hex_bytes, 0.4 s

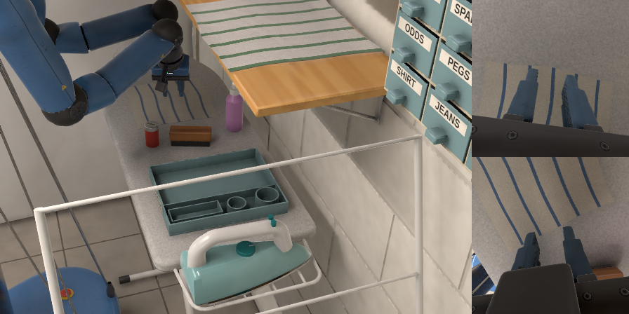R -151 901 1524, 0 92 40, 100 0 0, 32. L -209 927 1727, -14 88 45, 95 0 31, 32. Base. Camera 1890, 1 59 81, 100 -2 0

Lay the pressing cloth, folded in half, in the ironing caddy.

802804AB09087D35ACA907608109747E8806827AA07FD7FA7FF
